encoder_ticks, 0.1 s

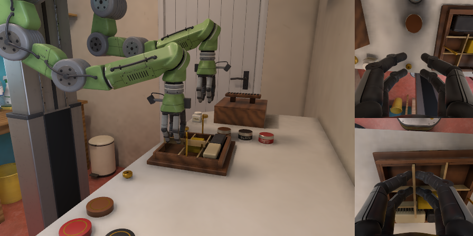R joints -22 -9 55 60 131 134 59, 473 -39 60, 0 0 -100, -6 100 0, 0, tips 19 -8 146, 18 8 146, -18 9 146, -18 -7 147. L joints 2 -16 88 36 53 -138 144, 509 211 151, 0 0 -100, 6 -100 0, 25, tips 18 21 147, 18 -21 146, -18 -21 146, -18 21 147. Torso joints 836. Base. Camera 763 -740 333, -36 90 -26, 93 37 0
1799,1943,2671,2733,3533,3573,2717,0,19,-8,146,18,8,146,-18,9,146,-18,-7,147,2068,1867,3050,2456,2647,476,3689,25,18,21,147,18,-21,146,-18,-21,146,-18,21,147,836,0,0,2048

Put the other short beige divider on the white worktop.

1798,1942,2678,2732,3527,3581,2713,0,19,1,142,18,-5,140,-18,-4,140,-18,6,140,2068,1867,3050,2456,2647,476,3688,26,18,21,147,18,-22,146,-18,-21,146,-18,21,146,836,0,0,2048
